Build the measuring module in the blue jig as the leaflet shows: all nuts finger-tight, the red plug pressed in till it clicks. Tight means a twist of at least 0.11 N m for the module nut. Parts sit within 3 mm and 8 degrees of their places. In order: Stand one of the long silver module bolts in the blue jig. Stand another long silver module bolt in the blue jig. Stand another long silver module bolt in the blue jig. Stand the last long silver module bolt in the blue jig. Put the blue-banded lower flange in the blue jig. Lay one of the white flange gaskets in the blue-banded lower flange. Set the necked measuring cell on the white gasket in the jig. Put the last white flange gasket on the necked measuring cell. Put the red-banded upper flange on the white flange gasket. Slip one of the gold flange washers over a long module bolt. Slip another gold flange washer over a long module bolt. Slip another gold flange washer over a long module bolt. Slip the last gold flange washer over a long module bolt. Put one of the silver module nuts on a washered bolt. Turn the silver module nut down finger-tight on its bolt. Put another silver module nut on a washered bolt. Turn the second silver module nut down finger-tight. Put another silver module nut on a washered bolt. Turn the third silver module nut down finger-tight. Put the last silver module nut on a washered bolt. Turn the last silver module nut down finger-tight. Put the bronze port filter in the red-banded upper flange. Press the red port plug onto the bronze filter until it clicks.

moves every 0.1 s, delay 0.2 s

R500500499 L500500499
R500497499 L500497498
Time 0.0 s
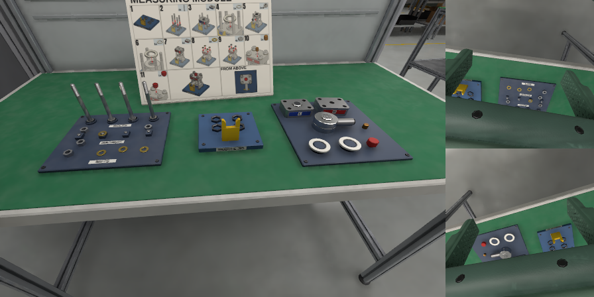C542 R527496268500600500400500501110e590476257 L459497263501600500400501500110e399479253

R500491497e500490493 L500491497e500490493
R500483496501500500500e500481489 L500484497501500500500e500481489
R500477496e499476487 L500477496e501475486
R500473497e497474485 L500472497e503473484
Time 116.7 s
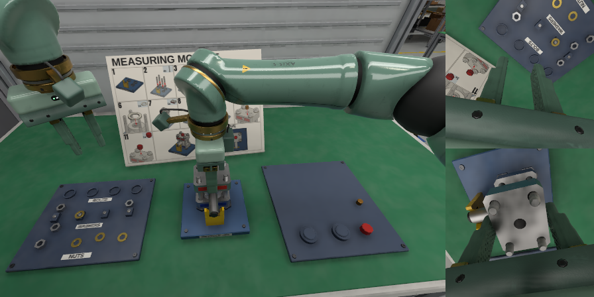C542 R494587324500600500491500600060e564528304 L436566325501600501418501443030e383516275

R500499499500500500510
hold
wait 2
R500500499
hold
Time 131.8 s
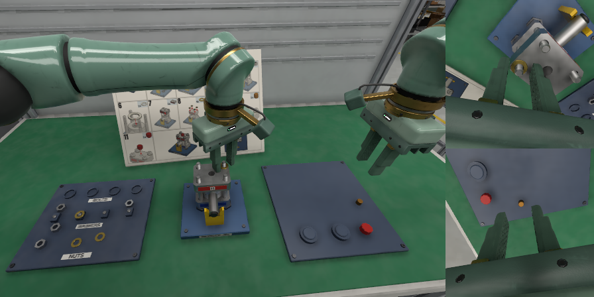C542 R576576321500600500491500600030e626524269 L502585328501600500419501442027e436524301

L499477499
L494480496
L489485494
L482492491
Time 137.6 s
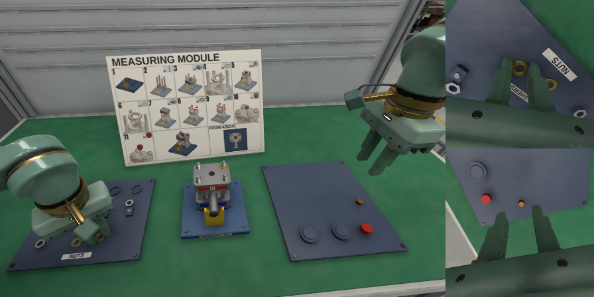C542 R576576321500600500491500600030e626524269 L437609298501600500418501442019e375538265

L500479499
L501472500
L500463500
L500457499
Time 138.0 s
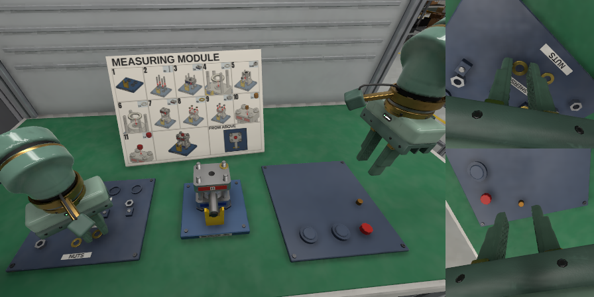C542 R576576321500600500491500600030e626524269 L436604298501600500418501442019e375536263

L503455500
L508456502
L521464507
L533473511
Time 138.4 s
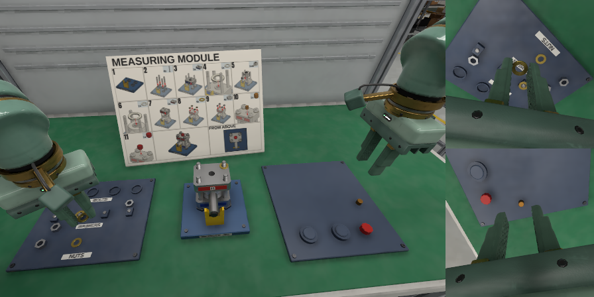C542 R576576321500600500491500600030e626524269 L437587298501600501418501442019e375529262

L542485513
L547494513
L548498513501500500500
L548499514
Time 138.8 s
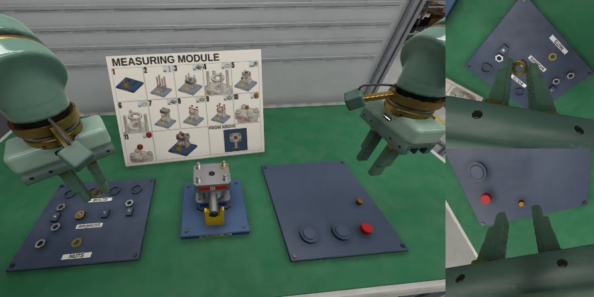C542 R576576321500600500491500600030e626524269 L449575303500600500418500442019e384521273

L548499514
L549499513
L549499513
L549499515
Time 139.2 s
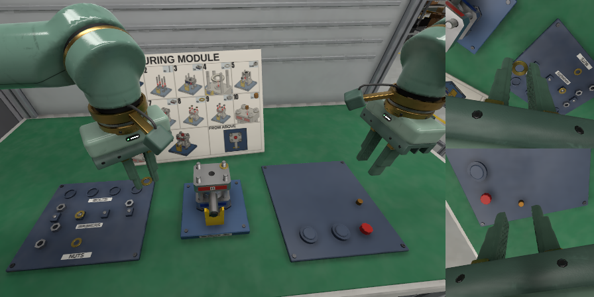C542 R576576321500600500491500600030e626524269 L470574309499600500418500442019e402519288

L545500514
L540501512
L532501509
L525502506
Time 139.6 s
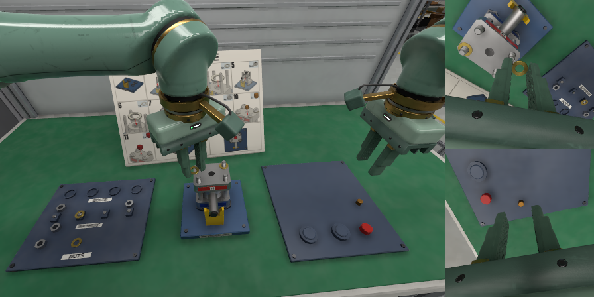C542 R576576321500600500491500600030e626524269 L490574315499600500419499442019e422518296

L517507504
L512512503
L506513502
L502512500
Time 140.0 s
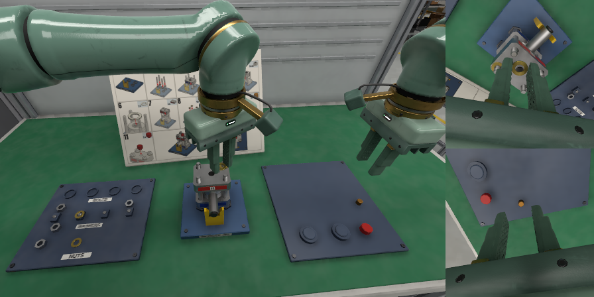C542 R576576321500600500491500600030e626524269 L502575318500600500419500442019e433519299

L500507499
hold
hold
hold
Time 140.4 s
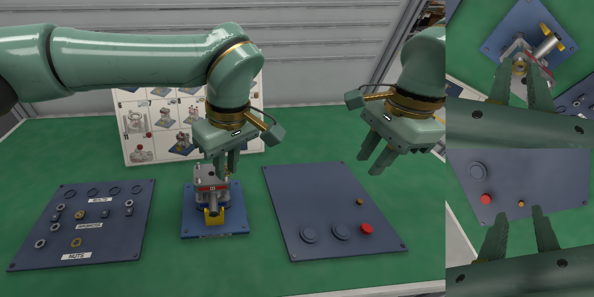C542 R574576322500600500492500600030e624523269 L502579320500600500418500443019e432521302

L499500499
L499501499
hold
L500501499
L500501499
L500501499
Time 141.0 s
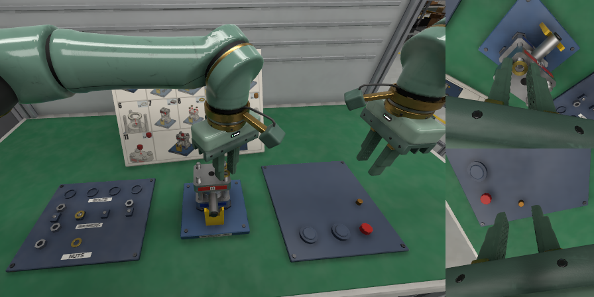C542 R576576321500600500491500600030e626524269 L503581318500600501418501442019e434522300

L500502499
L500502499
L500502499
L500502499
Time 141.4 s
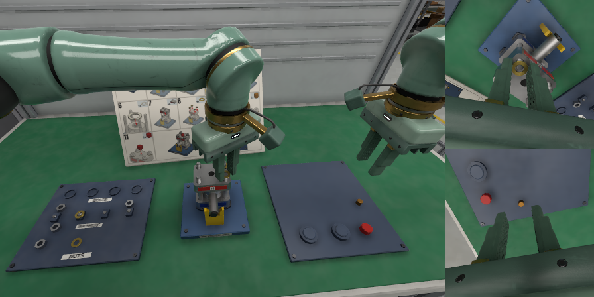C542 R576576321500600500491500600030e626524269 L503581318500600501418501442019e434522300

L500503500
L500504500
L499504500
L499503499
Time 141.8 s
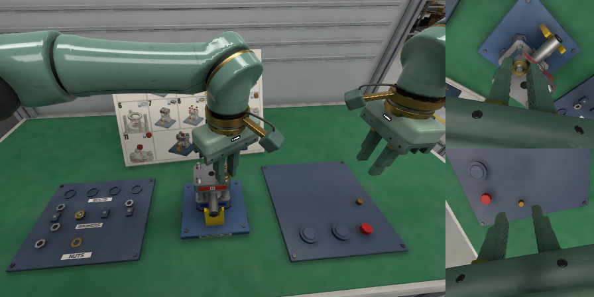C542 R576576321500600500491500600030e626524269 L503583318500600500418500442019e434523300

L500502499
hold
L500501500
L500501499
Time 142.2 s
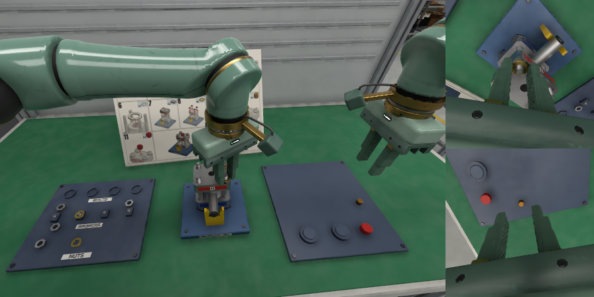C542 R576576321500600500491500600030e626524269 L503584318500600501418501442019e434524301

L501501499
hold
hold
hold
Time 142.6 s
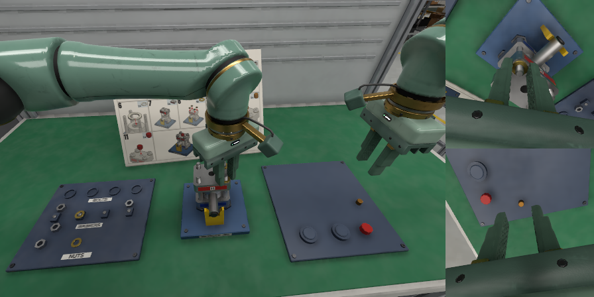C542 R576576321500600500491500600030e626524269 L503585318500600501419501442019e434524301

L500501500500500500515
L500501500500500500508
hold
L499501499
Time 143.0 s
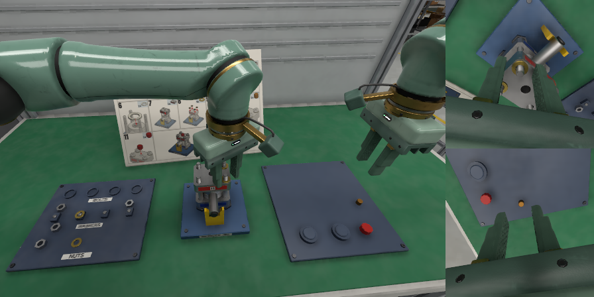C542 R576576321500600500491500600030e626524269 L504585318500600501419500442032e434524301

hold
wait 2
L499496499
L499490499
L500482500
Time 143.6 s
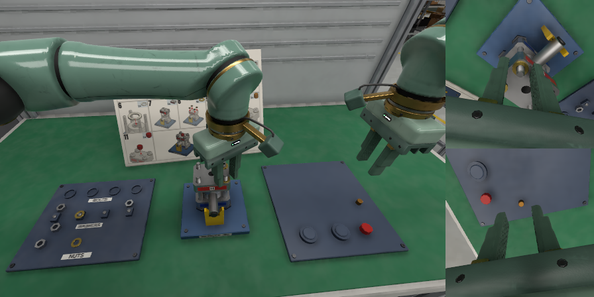C542 R576576321500600500491500600030e626524269 L504585318500600501418501442027e434524301

L499478499500500499500
L494480498
L488484497
L482491495
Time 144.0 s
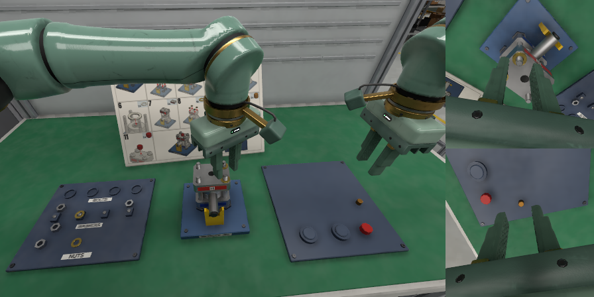C542 R576576321500600500491500600030e626524269 L503577318501600501419501442027e434520300

L477497493500500500504
L470501491
L464502490
L459502489
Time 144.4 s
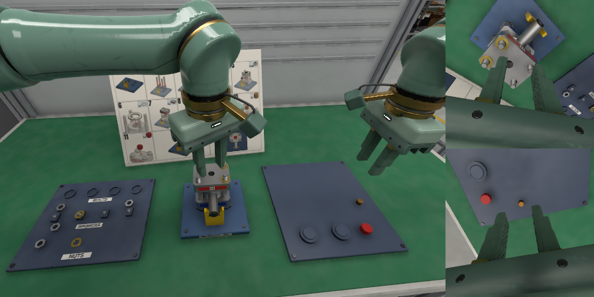C542 R576576321500600500491500600030e626524269 L495574316501600501418502442031e426518298

L456503488
L453504487
L452503487499499501503
L452503486
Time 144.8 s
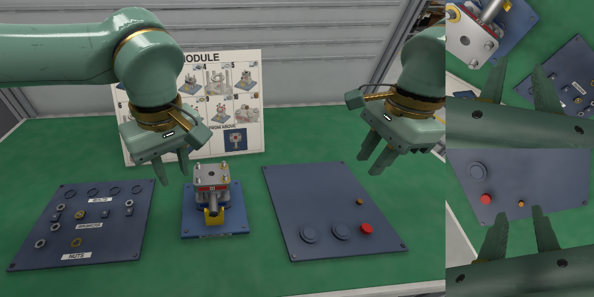C542 R576576321500600500491500600030e626524269 L477576311502600501418502442031e409519292

L454504486499500501497
L454504485
L455503486
L454503486
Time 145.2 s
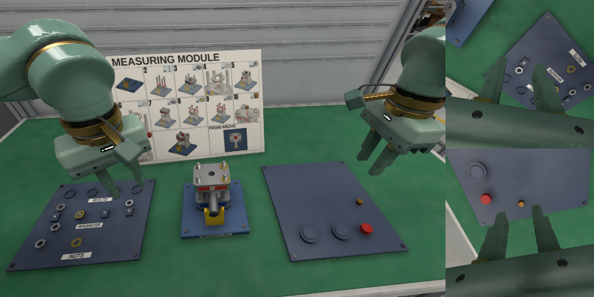C542 R576576321500600500491500600030e626524269 L457577305501600500419501442031e392521281

L454504487
L457509487
L461515488
L470523491
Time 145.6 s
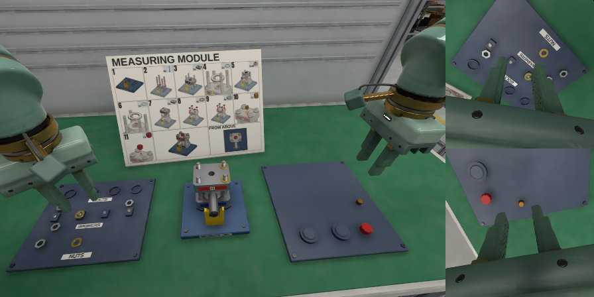C542 R576576321500600500491500600030e626524269 L438579299502600500419501442031e377525264

L480529494
L490532497
L496532498
L499529499
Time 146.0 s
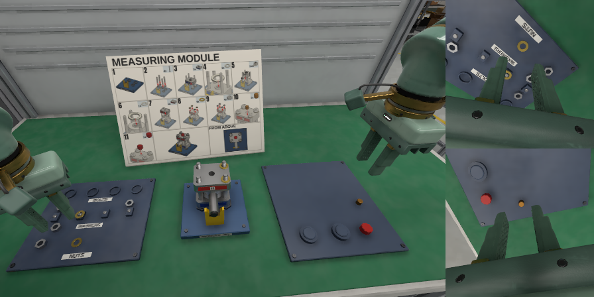C542 R576576321500600500491500600030e626524269 L426590296501600500419501442031e370532252

L500526499
L500519500
L500512500
L500506499
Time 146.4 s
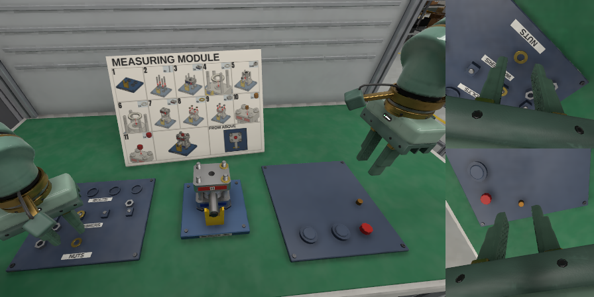C542 R576576321500600500491500600030e626524269 L426602296501600500419500442031e369536252

hold
hold
hold
L500500500
L499503500
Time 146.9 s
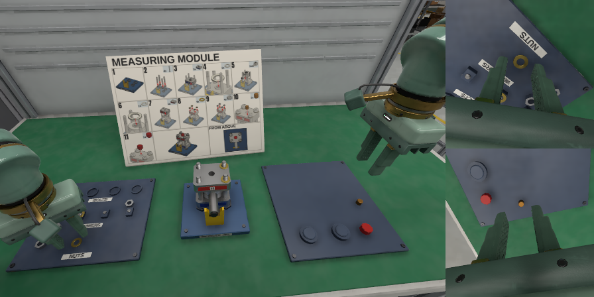C542 R576576321500600500491500600030e626524269 L426605295501600500419500442031e369537253

L499505500501500500503
L499505499
L500505499500500500496
L500505499
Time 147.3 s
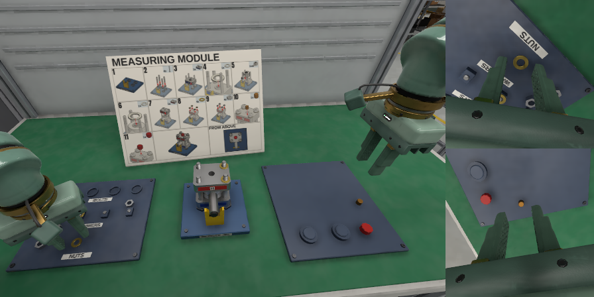C542 R576576321500600500491500600030e626524269 L426606296501600501419501442034e369538252

L500504499
L499503499
L499502499
L500502500
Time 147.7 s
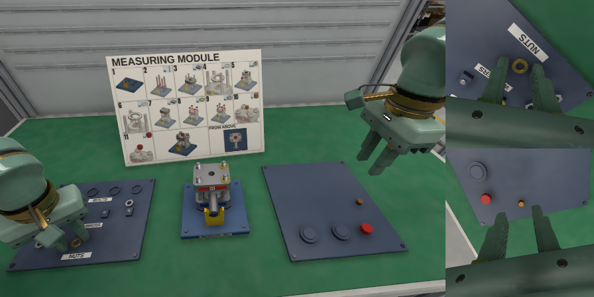C542 R576576321500600500491500600030e626524269 L425608295501600500419501442028e369538252

hold
L500501500
L499501499
L499501499
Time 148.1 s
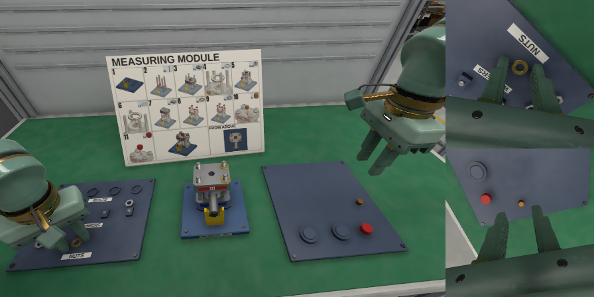C542 R576576321500600500491500600030e626524269 L425609295501600500419501442028e369539253

L500501499
L500500500
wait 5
L500500499500500500485
hold
hold
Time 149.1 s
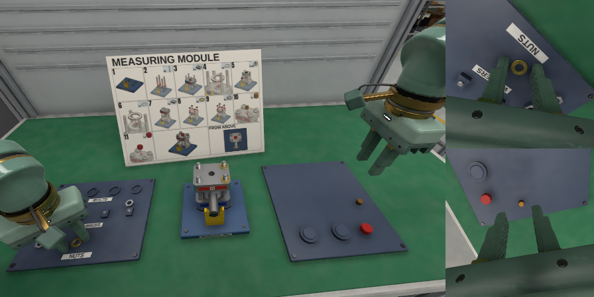C542 R576576321500600500491500600030e626524269 L425609295501600500419501442028e369539253

hold
L500500500500500500493
L500500500500500500504
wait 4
L500494499
L500487499
L501478499
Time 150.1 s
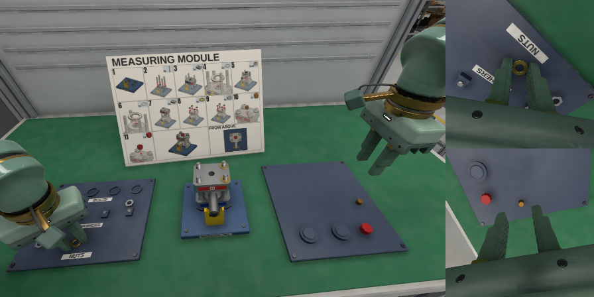C542 R576576321500600500491500600030e626524269 L425609295501600500419501442019e369539252

L502471499
L500463499
L500457498
L503455500
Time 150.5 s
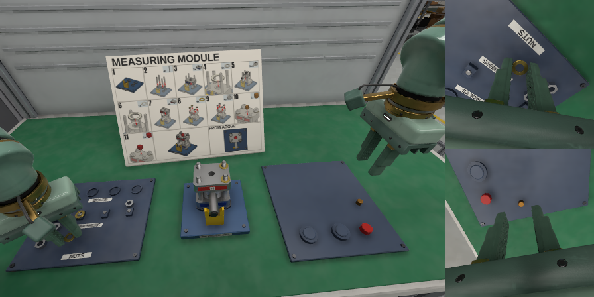C542 R576576321500600500491500600030e626524269 L426601295501600501419501442019e369537251

L510457504
L521464510
L531473516
L539485520e526480540
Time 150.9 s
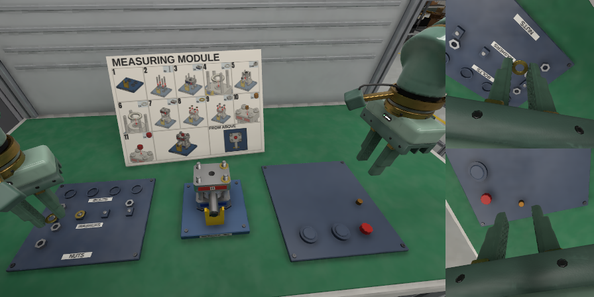C542 R576576321500600500491500600030e626524269 L427582296501600501419501442019e370531252

L543495521
L545499522
L546499522
L546498522
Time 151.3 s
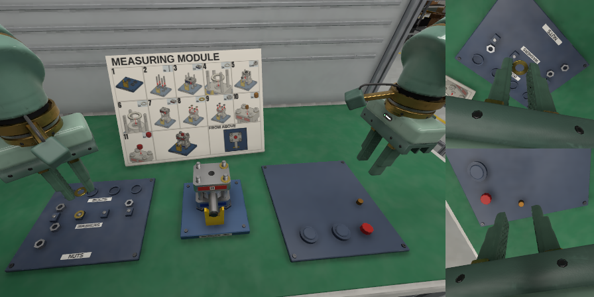C542 R574575322500600500492500600030e624523269 L441574306500600500418500443019e378522271

L546498522
L546499522
L545500522
L542500521
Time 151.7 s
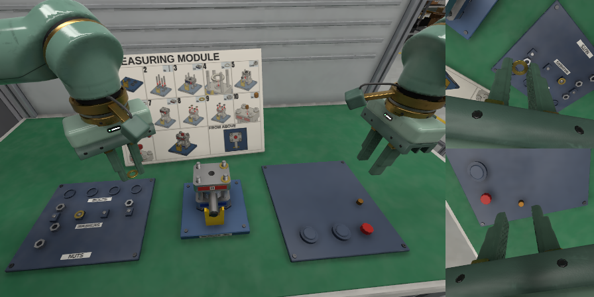C542 R574575322500600500492500600030e624523269 L460573315500600500418500443019e395519287

L537500519
L530500515
L524502512
L517507510
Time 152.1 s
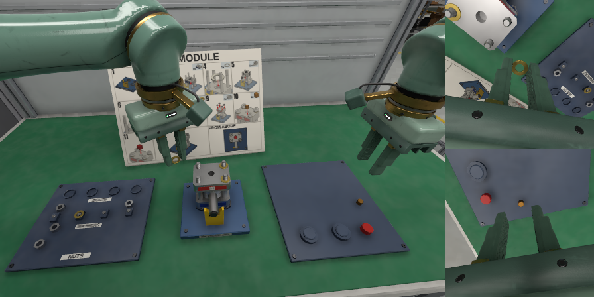C542 R574575322500600500492500600030e624523269 L478573324500600500418500443019e412518296

L511512507
L505512503
L502510500
L500506499
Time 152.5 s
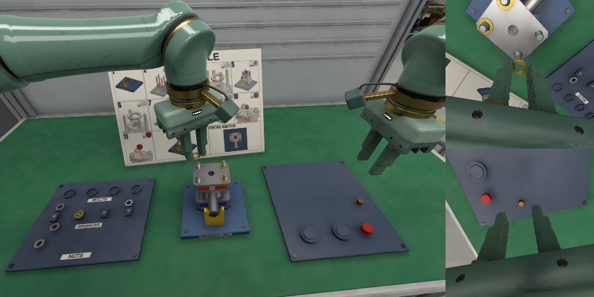C542 R574575322500600500492500600030e624523269 L486576328501600500418500443019e420519300

hold
hold
hold
L500500499
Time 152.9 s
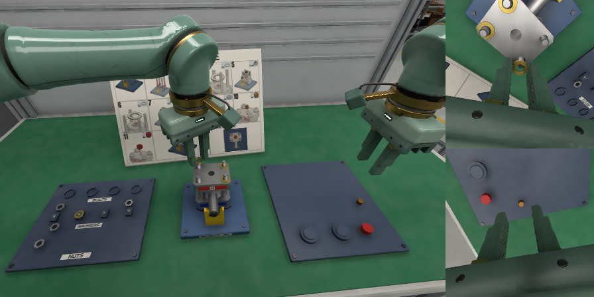C542 R574575322500600500492500600030e624523269 L487579328501600500418501443019e421521300

L499501499
L499502499
L499502499
L500502499
L500502499
L500502499
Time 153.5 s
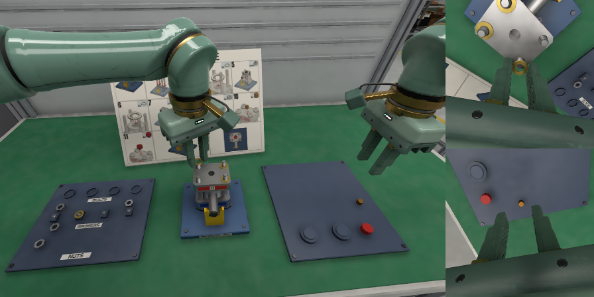C542 R574575322500600500492500600030e624523269 L487580328501600500418501443019e420522300

L500502499
L500502499
L500502499
L500503500
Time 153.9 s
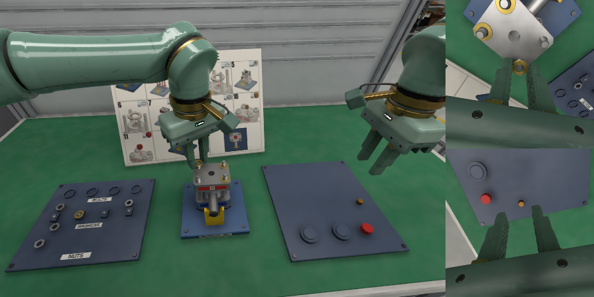C542 R574575322500600500492500600030e624523269 L487581328501600500418501443019e420522300

L500503500
L500503500
L500503499
L500502499
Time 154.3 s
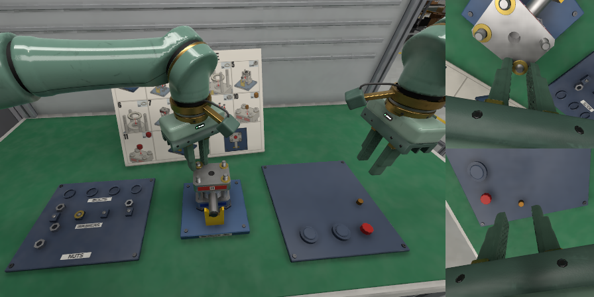C542 R574575322500600500492500600030e624523269 L487582328501600500418501443019e420523301

L500502500
hold
L500501499
L500501499
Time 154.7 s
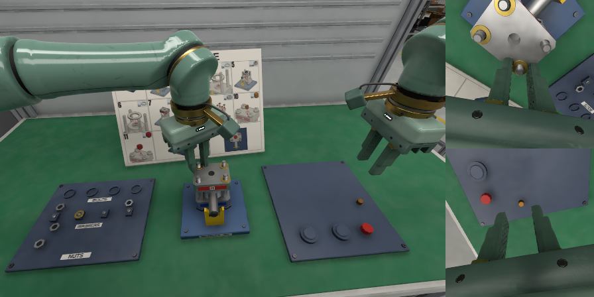C542 R574575322500600500492500600030e624523269 L487583328501600500418501443019e420524301

L499502499
L500499499
hold
hold
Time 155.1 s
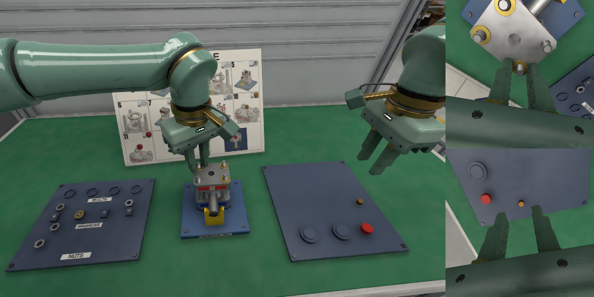C542 R574575322500600500492500600030e624523269 L487584328501600501418501443019e420524301

hold
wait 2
L500500500500500500515
L500500500500500500508
hold
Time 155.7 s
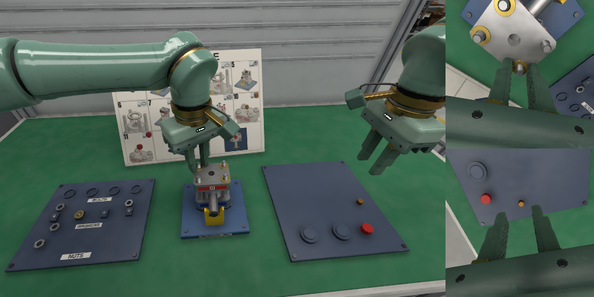C542 R574575322500600500492500600030e624523269 L487583328501600500418501443019e420524301

hold
hold
hold
L499494499
L499487499
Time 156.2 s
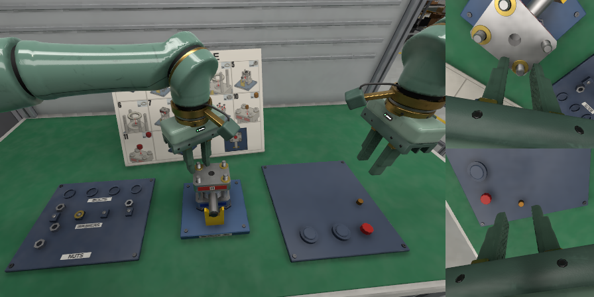C542 R574575322500600500492500600030e624523269 L487584328501600500418501443027e420524301

L500481499
L499478498500501500500
L493481497
L485485497500502500500
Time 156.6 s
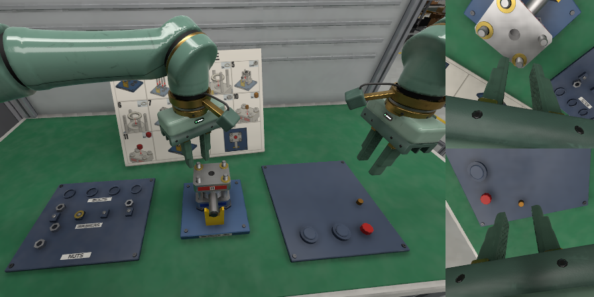C542 R574575322500600500492500600030e624523269 L487578328501600500418501443027e420521300

L478492495500503500500
L473499494500504500504
L465503492500505500500
L458503490500506500500
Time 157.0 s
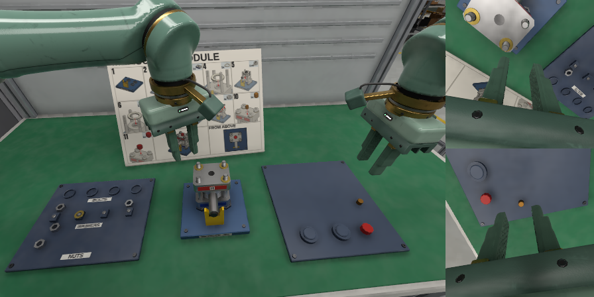C542 R574575322500600500492500600030e624523269 L479573326501600501416501446029e415517297

L454504489499507500500
L452505488499507501500
L451504489500507501500
L451503489500507501500
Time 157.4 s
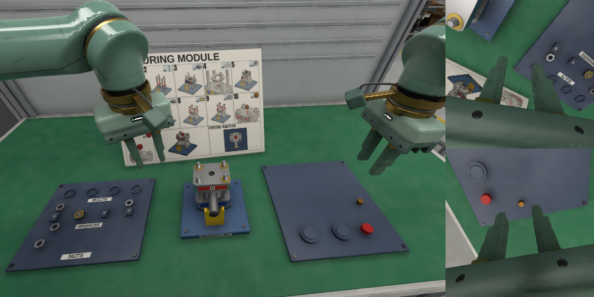C542 R574575322500600500492500600030e624523269 L462575322502600500411502454031e400518290

L451504488499507501500
L452505488499507500500
L453506488500507500500
L455509489500507501500
